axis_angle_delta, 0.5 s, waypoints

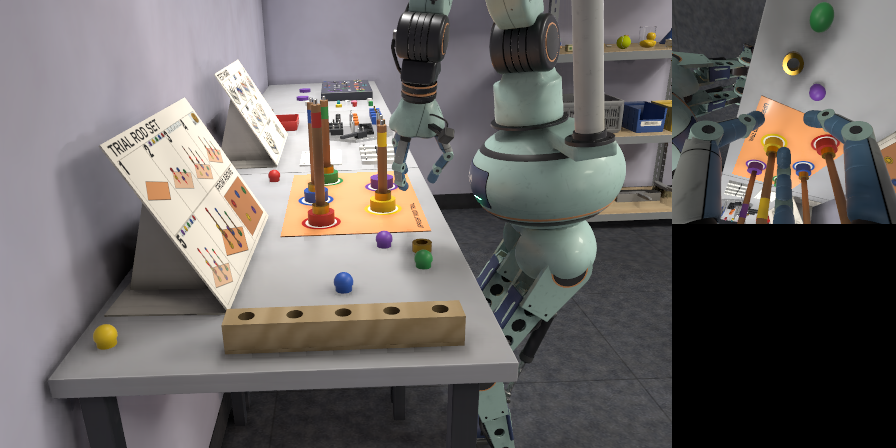R 253 279 128, 3 -21 -98, 100 -9 5, 51, tips 0 -34 146, 29 17 147, -29 17 146. Base. Camera 391 1320 433, 1 -94 -35, -100 1 -4

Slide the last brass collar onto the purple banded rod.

position: -0.9 4.0 -5.9; rotation: 0.44 -0.05 -0.90 25.0; gripper: 5.2; thumb: 0.0 0.0 0.0; index: 0.0 0.0 0.0; middle: 0.0 0.0 0.0
base: 0.0 0.0 0.0
